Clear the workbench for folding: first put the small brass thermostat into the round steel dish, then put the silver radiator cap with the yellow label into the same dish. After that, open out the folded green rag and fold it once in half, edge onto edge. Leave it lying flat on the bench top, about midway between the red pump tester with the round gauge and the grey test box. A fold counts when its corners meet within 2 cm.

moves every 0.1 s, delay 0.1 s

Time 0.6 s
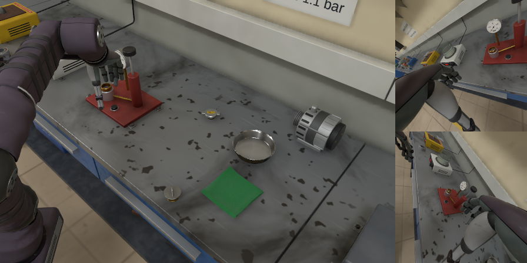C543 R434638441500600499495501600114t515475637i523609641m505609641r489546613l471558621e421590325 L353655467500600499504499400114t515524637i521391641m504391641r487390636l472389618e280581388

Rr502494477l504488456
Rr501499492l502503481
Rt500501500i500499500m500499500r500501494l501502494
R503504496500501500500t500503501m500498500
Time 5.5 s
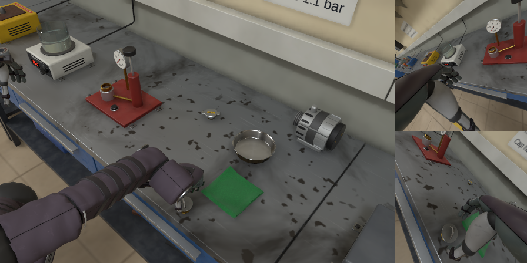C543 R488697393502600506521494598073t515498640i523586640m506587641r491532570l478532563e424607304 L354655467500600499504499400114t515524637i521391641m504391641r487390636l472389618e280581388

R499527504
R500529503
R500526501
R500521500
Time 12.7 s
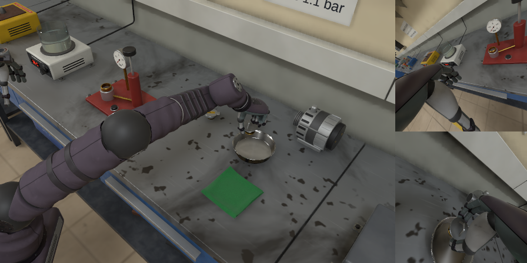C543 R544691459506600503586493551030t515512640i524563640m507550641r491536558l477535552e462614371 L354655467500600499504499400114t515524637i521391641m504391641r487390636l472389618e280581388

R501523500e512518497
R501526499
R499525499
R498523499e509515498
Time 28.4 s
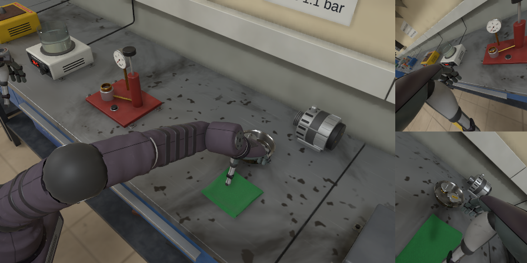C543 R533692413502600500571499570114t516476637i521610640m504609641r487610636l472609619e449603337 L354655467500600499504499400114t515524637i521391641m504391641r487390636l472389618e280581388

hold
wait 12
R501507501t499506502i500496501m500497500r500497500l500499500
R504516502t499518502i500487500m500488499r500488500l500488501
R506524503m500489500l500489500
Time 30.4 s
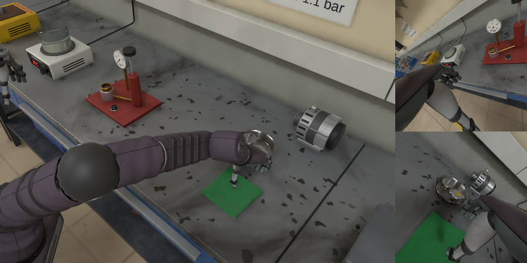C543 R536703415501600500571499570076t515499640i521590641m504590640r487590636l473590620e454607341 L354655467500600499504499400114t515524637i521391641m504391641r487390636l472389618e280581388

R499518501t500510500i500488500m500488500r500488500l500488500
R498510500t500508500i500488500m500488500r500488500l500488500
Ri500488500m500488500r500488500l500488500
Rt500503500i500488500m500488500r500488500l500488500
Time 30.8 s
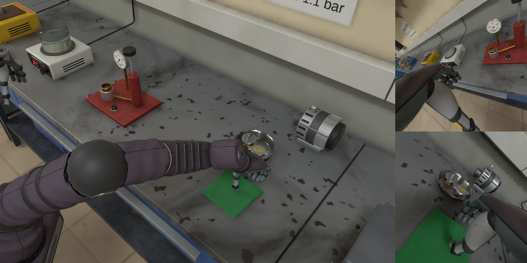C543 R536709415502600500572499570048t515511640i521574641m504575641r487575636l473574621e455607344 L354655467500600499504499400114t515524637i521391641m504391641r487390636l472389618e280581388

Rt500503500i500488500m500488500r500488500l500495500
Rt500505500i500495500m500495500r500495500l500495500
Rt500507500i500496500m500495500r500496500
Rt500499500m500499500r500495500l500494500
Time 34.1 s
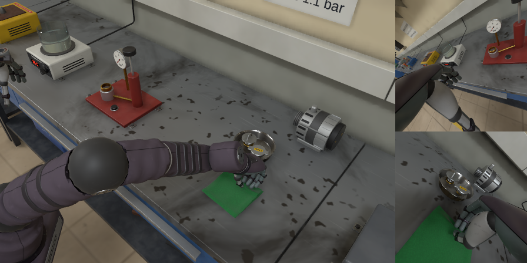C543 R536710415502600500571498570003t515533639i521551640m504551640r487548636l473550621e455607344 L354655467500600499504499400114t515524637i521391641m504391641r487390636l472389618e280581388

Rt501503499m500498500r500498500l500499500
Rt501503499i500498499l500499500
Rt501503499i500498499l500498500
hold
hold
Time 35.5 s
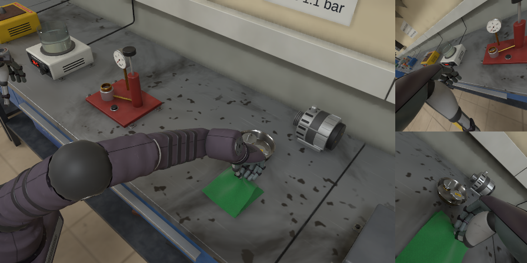C543 R532696413501600500571499571000t515535639i521549640m504549640r487545636l473547621e449603338 L353655467500600499504499400114t515524637i521391641m504391641r487390636l472389618e280581388

hold
Rt500503499l500499500
Ri500498499m500499500r500499500
hold
R499499500
hold
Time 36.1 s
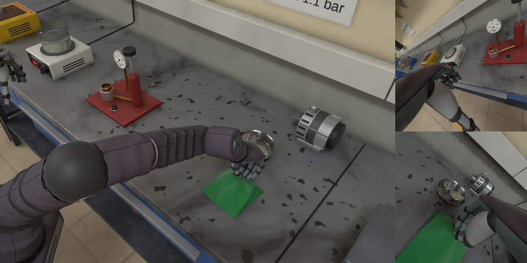C543 R532695413501600500571499571000t515535639i521549640m504548640r487544636l473547621e449603338 L354655467500600499504499400114t515524637i521391641m504391641r487390636l472389618e280581388

R499493500500499500500 L502500499500501497500t500498501i500501500m500501500r500503500l500502501
R498482500500498500500 L510500499499502492500t500490503i500506501m500503500
R496468501500497500500 L517501497498503486500t500496501i500505500m500505500r500505500l500503502
R494456502500496500500 L523501495497504482500t500497501i500501500m500501500
R491449504500495500500 L525500493497505480500t500488502i500504500m500503500r500505500l501505501
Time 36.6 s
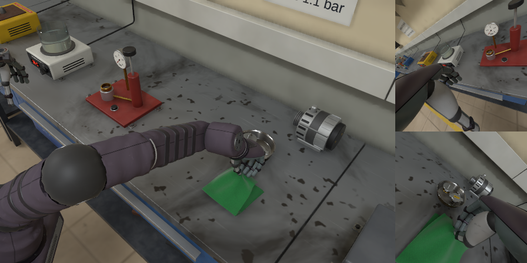C543 R531689413501600500569499572000t515535639i521549640m504548640r487544636l473547621e447603335 L358655467510599497501497400108t515518639i521396641m504394640r487394636l472391620e279581388

R489446504500494500500e494502484 L526500493496505479500t500498501i500503500m500504500
R487445505500493500500 L526500493496505479500t500498500i500504500m500505500r500505500l500503499
R485444506501493500500 L526500494496505479500i500504499m500505500r500504500
R481445506501492500500 L526501495497504479500t500499499i500504500m500505500r500505500
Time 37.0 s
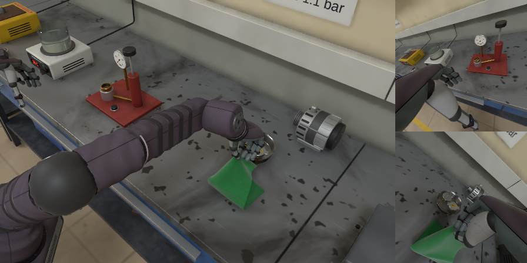C543 R528672415501600500564499577000t515535639i521549640m504548640r487544636l473547621e445603330 L368656464532595492494493400100t515514641i521399641m504399640r488400636l473399622e276582389

R475447504502491499500 L525502496497504479500t500498499i500505500m500505500r500504500l500503499
R471450503502491499500e491502484 L525503496497504479500t500497499i500505500m500505500r500505500l500505500e486511518
R469453503502491499500 L525503495497505479500t500496500i500505500m500505500r500504500l500505500e483515524
R467455504502491499500 L525503495497505479500t500494500i500505500m500505500r500505500l500505500e480520530
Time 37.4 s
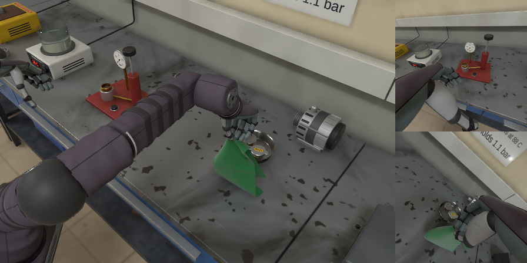C543 R521655417503600503557496582000t515535639i521549640m504548640r487544636l473547621e441603325 L378656463552584486487491401090t515511639i521406641m504405640r488406636l473403621e272585394

R465456504502490499500 L526503495497505479500t500495500i500505500m500505500r500504500l500505500e480524534
R464457504502490499500 L526504495496505479500t500495500i500505500m500505500r500505500l500505500e480529538
R462459505502490499500 L527504496496505479500t500496500i500505500m500505500r500504500l500504500e482533542
R460461506502490499500 L527503497496504479500t500495500i500505500m500505500r500505500l500505500e484537544
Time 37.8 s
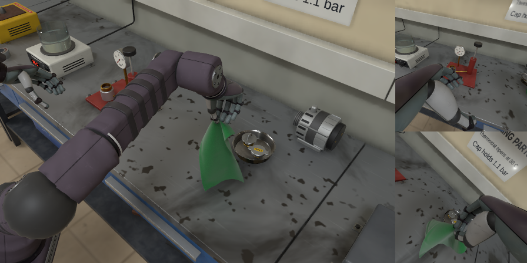C543 R510641418504600505547493588000t515535639i521549640m504548640r487544636l473547621e439604320 L387657461568570479479491403078t515504640i521412641m504411640r488411636l473409621e266593406

R457462506502489500500 L528502496496504479500t500495500i500505500m500505500r500505500l500504500
R455465507502488500500 L528502495497504478500t500491501i500505500m500502500r500506500l500505500
R453469508502487500500 L529503494497505479500t500498500m500503500r500503500
R451473509502487500500e501505495 L528504494497505479500t499498500i500505500m500505500r500505500l500505500
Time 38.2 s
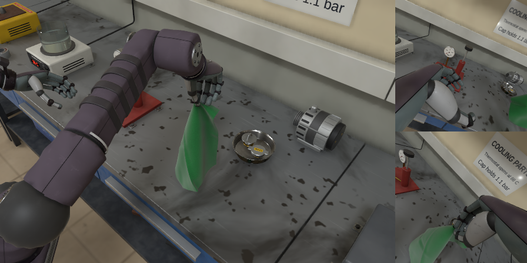C543 R496629421504600508536491593000t515535639i521549640m504548640r487544636l473547621e437604318 L397657459581551473472493404064t516497640i521418641m504416641r488418636l473415621e263607420

R451474511502487500500e503505497 L528504494496505479500t499499499i500505500r500504500l500505500
R453475511502488500500e504504500 L527504494496504479500i500505500m500505500r500505500l500505500
R456477511502489500500 L528503493496504479500t500497500i500504500m500505500r500505500l500504500e507562537
R460481509502490500500 L527504494497504480500t500497500i500505500m500505500r500505500l500505500e510565534
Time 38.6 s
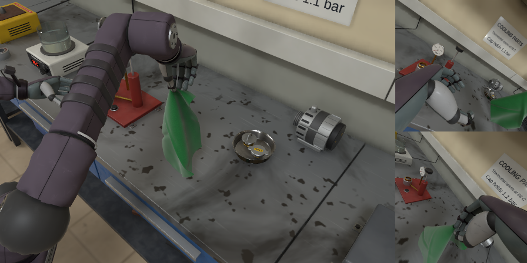C543 R481621425503599511522488597000t515535639i521549640m504548640r487544636l473547621e438605317 L408658457589530466466496406057t515495639i521424641m504422641r488423636l473421620e263625433

R465484507501491500500 L525504494497504481500t500497500m500505500r500504500e514567530
R472488504501493500500 L520503496498503485500t500496500e512557522
L512501497t500496500
Lt500496500
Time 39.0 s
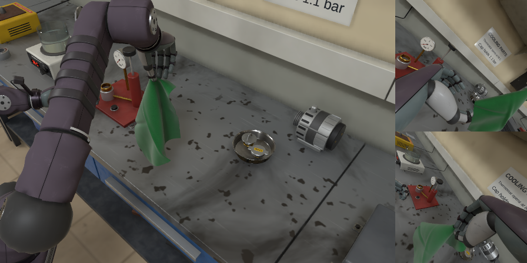C543 R470616428503599513513487598000t515535639i521549640m504548640r487544636l473547621e439606318 L416658456592511461461500408048t515491639i521428641m504428641r488428636l473425621e267644441

Lt500495500i500504500m500502500
Lt500499500i500501500m500501500
Li500499500
Lm500499500
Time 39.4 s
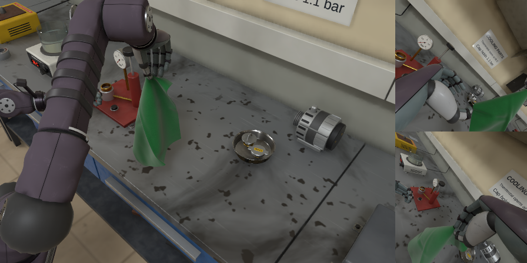C543 R469616428502599513512487598000t515535639i521549640m504548640r487544636l473547621e439606318 L417658455592509461461501408042t515487639i521430641m504429640r488428636l473425621e267645442

Li500499500
L499499498
L498499497
hold
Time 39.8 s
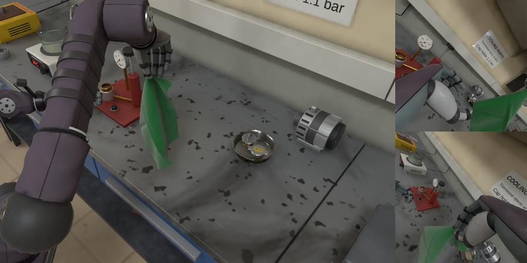C543 R469616428502599513512487598000t515535639i521549640m504548640r487544636l473547621e439606318 L417658455592509461461501408044t515488639i521429641m504428641r488428636l473425621e267645442

hold
hold
hold
hold
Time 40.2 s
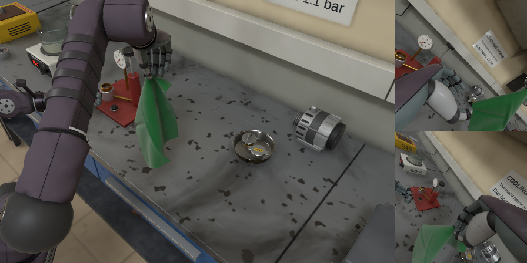C543 R469616428502599513512487598000t515535639i521549640m504548640r487544636l473547621e439606318 L416658455592509461461501408044t515488639i521429641m504428641r488428636l473425621e267644442

hold
hold
hold
hold
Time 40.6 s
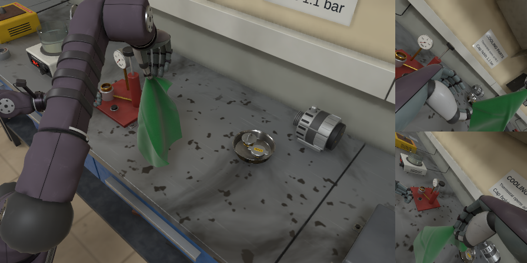C543 R469616428502599513512487598000t515535639i521549640m504548640r487544636l473547621e439606318 L416658455592509461461501408044t515488639i521429641m504428641r488428636l473425621e267644442

hold
hold
hold
hold
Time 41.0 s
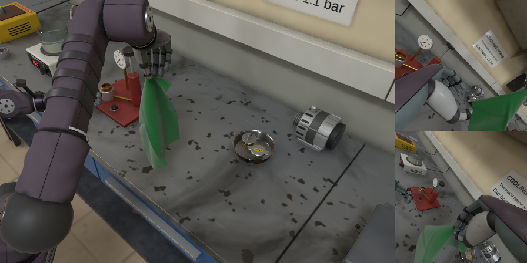C543 R469616428502599513512487598000t515535639i521549640m504548640r487544636l473547621e439606318 L417658455592509461461501408044t515488639i521429641m504428641r488428636l473425621e267644442

hold
hold
hold
hold
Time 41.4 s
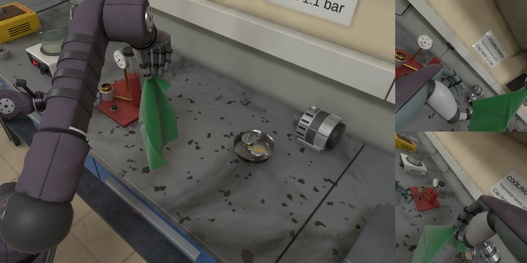C543 R469616428502599513512487598000t515535639i521549640m504548640r487544636l473547621e439606318 L417658455592509461461501408044t515488639i521429641m504428641r488428636l473425621e267644442

hold
hold
hold
hold
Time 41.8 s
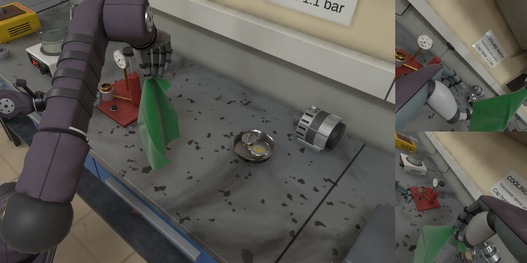C543 R469616428502599513512487598000t515535639i521549640m504548640r487544636l473547621e439606318 L417658455592509461461501408044t515488639i521429641m504428641r488428636l473425621e267644442

hold
hold
hold
hold
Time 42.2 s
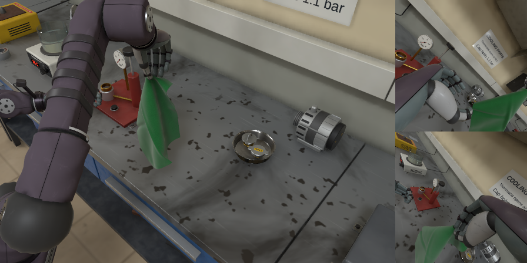C543 R469616428502599513512487598000t515535639i521549640m504548640r487544636l473547621e439606318 L417658455592509461461501408044t515488639i521429641m504428641r488428636l473425621e267644442

hold
hold
hold
R497495499500498500500 L503501496499501497500
R496492500500495500500 L507504493499501495500
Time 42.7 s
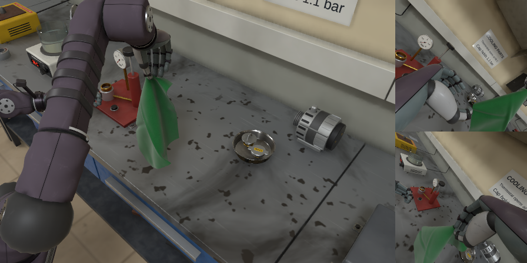C543 R469615428502599513511487598000t515535639i521549640m504548640r487544636l473547621e439606318 L417658455592508461461501408044t515488639i521429641m504428641r488428636l473425621e267645442

R494488501500492500500 L511509490498502492500
R493485501500489500500 L514513487498502490500t500501500i500499500m500499500r500499500l500499500
R492483501500488500500 L517516485497502488500
R492481502500488500500 L519517484497502486500e522564507
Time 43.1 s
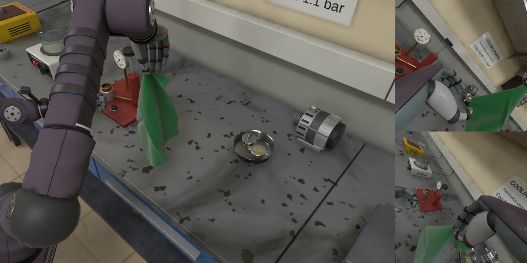C543 R467611429501599513501487599000t515535639i521549640m504548640r487544636l473547621e442606321 L421661451591498459459502409045t515488639i521428641m504428641r488427636l473424621e271658445

R492481502500488500500 L520517483497502486500e523574502
R492482502500488500500 L520517483497502485500t500501500i500499500m500499500e525577497
R492481502500487500500 L520516484497502485500
R492482502500487500500 L521517483496502485500r500499500l500499500e531558491
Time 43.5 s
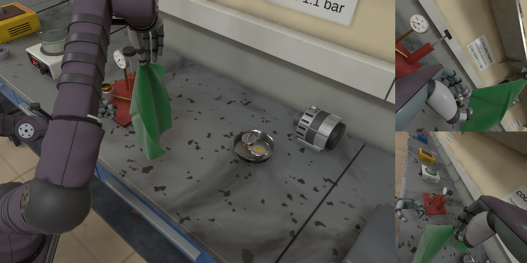C543 R465606430499599513487487598000t515535639i521549640m504548640r487544636l473547621e445605326 L428666446588482457457506410047t515489639i521427641m504427641r488427636l473424620e280681445

R493481501500488500500 L522518483496503486500e532536494
R492481501500488500500 L521519482497503486500t500501500r500499500e533518497
R492481500500488500500 L521519482497503486500e535508499
R492481501500487501500 L521518482497503486500e538502500
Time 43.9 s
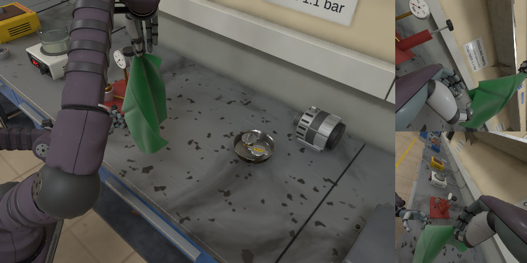C543 R463600431497599513473487595000t515535639i521549640m504548640r487544636l473547621e447604332 L435672441583466456456509411048t515490639i521427641m504427641r488426636l473423620e290691443

R493481501500488501500 L520518482497502487500e539500499
R493482501500488500500 L518516483497502488500i500499500m500499500r500499500l500499500e538499498
R493483500500489500500 L515514485498502489500e535501496
R492484500500490500500 L513511487498502490500e531502495
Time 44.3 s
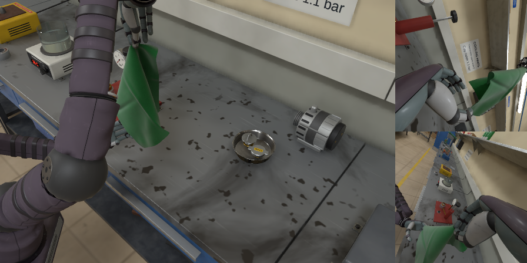C543 R461594432495599512460487591000t515535639i521549640m504548640r487544636l473547621e449602339 L441677435576453455455513412049t515490639i521426641m504426641r488425636l473423620e302691442

R493486500500491500500 L511508489498501492500e527502495
R494488500500493500500 L509507490498501494500e523501496
L506504493
R497495499 L502502497500500498500
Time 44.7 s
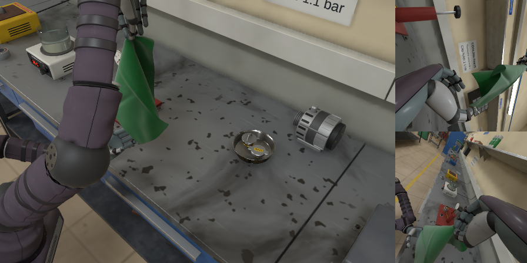C543 R459590432494599512453487587000t515535639i521549640m504548640r487544636l473547621e449601344 L444680432571446455455514412049t515490639i521426641m504426641r488425636l473423620e310691441

R498498499500499500500 L500500498
L499499499
hold
hold
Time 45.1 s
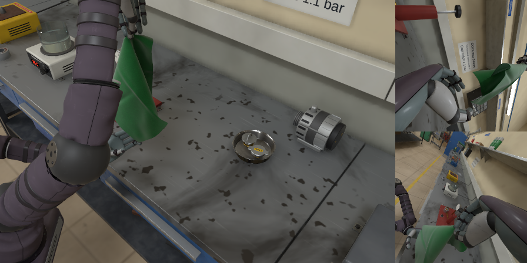C543 R459590432494599512452487587000t515535639i521549640m504548640r487544636l473547621e449600344 L445680432571446455455515412049t515490639i521426641m504426641r488425636l473423620e311691441

hold
hold
hold
hold
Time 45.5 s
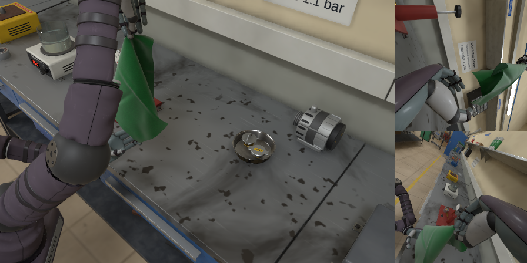C543 R459590432494599512452487587000t515535639i521549640m504548640r487544636l473547621e449600344 L445680432571446455455515412049t515490639i521426641m504426641r488425636l473423620e311691441

hold
hold
hold
hold
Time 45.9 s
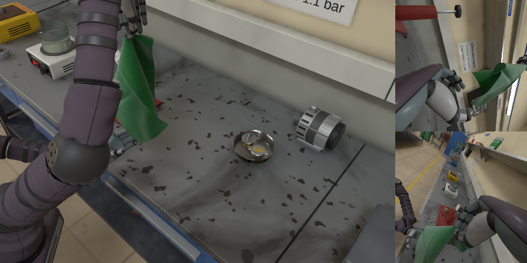C543 R459590432494599512452487587000t515535639i521549640m504548640r487544636l473547621e449600344 L445680432571446455455515412049t515490639i521426641m504426641r488425636l473423620e311691441

hold
hold
hold
hold
